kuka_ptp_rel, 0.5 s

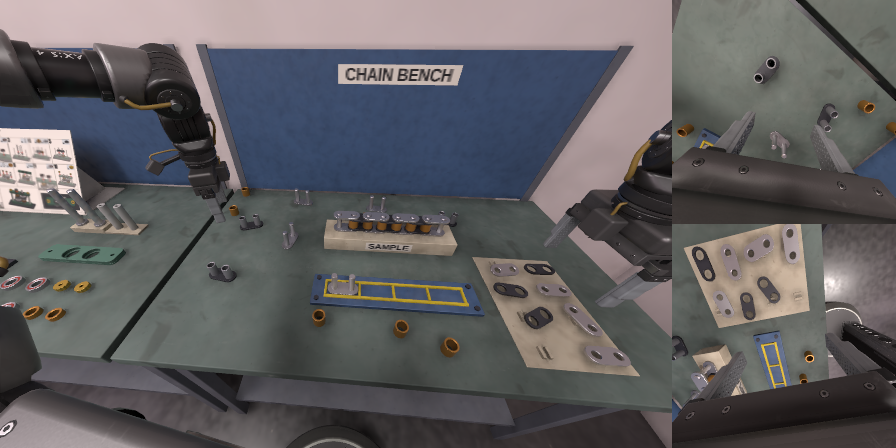R joints 144 42 -129 117 -73 33 -123, 447 -333 231, 0 0 -100, -99 -17 0, 110. L joints 135 41 -136 98 -73 30 78, 521 397 192, 0 0 -100, 87 50 0, 78. Torso joints 679. Base. Camera 133 17 534, 74 15 -66, 20 -98 0

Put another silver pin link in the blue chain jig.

L: PTP_REL {A1 0.12, A2 0.08, A3 -0.03, A4 0.03, A5 -0.10, A6 0.05, A7 -0.10}
SET_base({forward 0.0, left 0.0, turn_left -12.72})
